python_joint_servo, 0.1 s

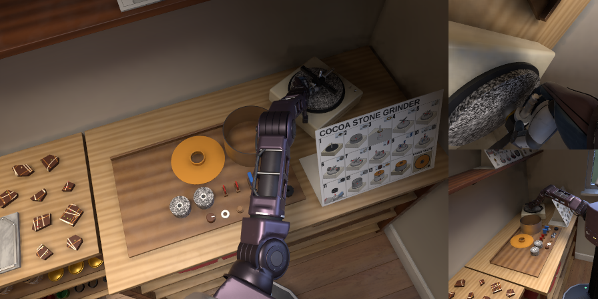R joints -52 114 -52 60 -5 -12 98, 169 -834 125, -48 -83 -29, 82 -31 -48, 14, tips 14 20 91, 14 55 92, 5 38 54, -9 36 48, -19 35 44. Torso joints 632. Base. Camera 22 -8 1156, 27 -39 -88, -89 -46 -7
arm.servo_j([-0.906, 1.997, -0.899, 1.047, -0.092, -0.217, 1.717])
arm.gripper.move(0.014)
arm.move_thumb(0.014, 0.020, 0.091)
arm.move_index(0.014, 0.055, 0.092)
arm.move_middle(0.005, 0.038, 0.054)
arm.move_ring(-0.009, 0.036, 0.048)
arm.move_little(-0.019, 0.035, 0.044)
torso.move(0.632)
base.move(0.000, 0.000, 0.000)

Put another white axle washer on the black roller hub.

arm.servo_j([-0.900, 1.957, -0.879, 0.979, -0.115, -0.181, 1.703])
arm.gripper.move(0.000)
arm.move_thumb(0.014, 0.022, 0.089)
arm.move_index(0.015, 0.050, 0.090)
arm.move_ring(-0.009, 0.036, 0.049)
arm.move_little(-0.018, 0.034, 0.045)
